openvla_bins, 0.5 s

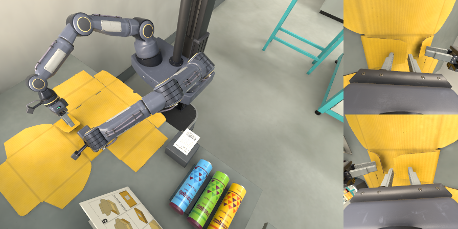R -483 40 959, 32 76 57, -70 -21 68, 40. L -386 113 927, -51 12 85, -58 -78 -24, 40. Base. Camera 927, 11 -52 -84

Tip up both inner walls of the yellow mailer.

96 61 88 132 123 132 196 177 123 60 123 134 124 195 128 128 128
